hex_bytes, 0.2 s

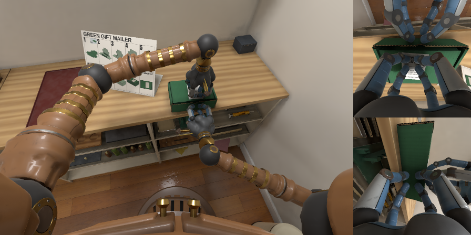R 103 662 471, -9 27 96, 68 -68 26, 30, tips 0 -25 179, 25 0 179, 0 24 178, -24 0 179. L 107 611 545, -1 99 10, -60 8 -80, 25, tips 0 20 177, 21 -1 178, 0 -25 180, -25 0 180. Base. Head 1 57. Camera 704, 0 84 54, 100 0 0

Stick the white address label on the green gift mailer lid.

800800800800800800D898008008008008008008008008008008008007FC7FA7B3800800800CB880086180385B8048038037C78017C18097FB800800800800800
